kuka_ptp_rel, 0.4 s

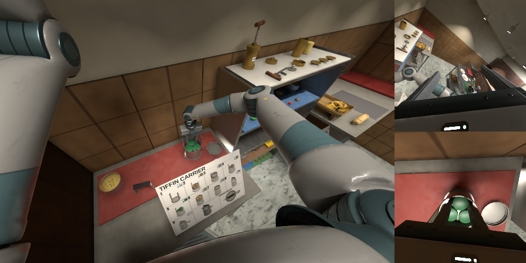R joints 79 20 -113 75 -94 62 -125, 663 -123 90, 0 0 -100, 5 -100 0, 47. L joints 103 -5 -7 96 101 -93 71, 342 -87 990, -23 -94 -24, -63 -5 77, 128. Torso joints 934. Head -15 48. Camera 133 -21 808, 64 -17 -74, -26 -97 0

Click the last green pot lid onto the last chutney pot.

R: PTP_REL {A1 0.27, A2 0.06, A3 0.05, A4 0.48, A5 0.01, A6 0.25, A7 0.86}
R: GRIP(38.1)
L: PTP_REL {A1 0.03, A2 0.00, A3 0.01, A4 0.07, A5 0.01, A6 0.01, A7 0.07}
